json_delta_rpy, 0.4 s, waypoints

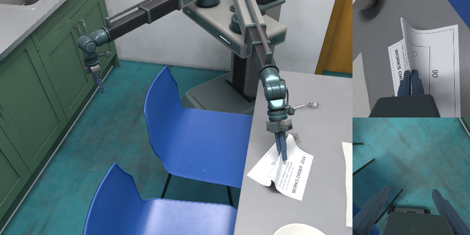R 814 32 741, 0 0 -100, 0 -100 0, 80. L 399 863 790, 20 58 -79, 38 -79 -48, 2. Camera 1038 1354 1756, -30 -64 -71, -87 49 -7

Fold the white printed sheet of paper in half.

{"right": {"position": {"x": -0.5, "y": -0.4, "z": 1.0}}, "left": {"position": {"x": -16.2, "y": 28.2, "z": 44.8}, "rotation": {"roll": 17.6, "pitch": 8.1, "yaw": 1.7}, "grip": 0.04}}
